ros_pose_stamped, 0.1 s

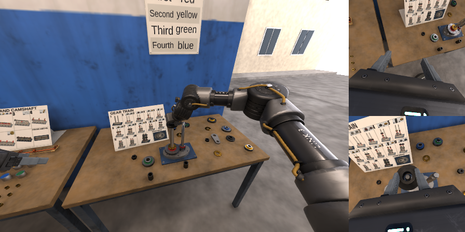R 727 -122 1067, 70 12 -71, 17 -99 0, 41. L 510 412 1115, 59 -26 -77, -40 -92 0, 80. Base. Head -11 30. Camera 139 -18 1448, 85 -17 -50, -20 -98 0
right_pose: {position: {x: 0.7272, y: -0.1219, z: 1.0674}, orientation: {x: -0.921, y: -0.078, z: -0.381, w: 0.032}}
right_gripper: {position: 0.0413}
left_pose: {position: {x: 0.5097, y: 0.4124, z: 1.1155}, orientation: {x: 0.920, y: -0.192, z: 0.333, w: 0.071}}
left_gripper: {position: 0.0800}
base: {forward: 0.0000, left: 0.0000, turn_left: 0.000}
head: {pan: -0.199, tilt: 0.522}

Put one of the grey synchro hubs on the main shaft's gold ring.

right_pose: {position: {x: 0.7263, y: -0.1217, z: 1.0552}, orientation: {x: -0.920, y: -0.078, z: -0.382, w: 0.033}}
right_gripper: {position: 0.0215}
left_pose: {position: {x: 0.5091, y: 0.4124, z: 1.1157}, orientation: {x: 0.920, y: -0.192, z: 0.334, w: 0.071}}
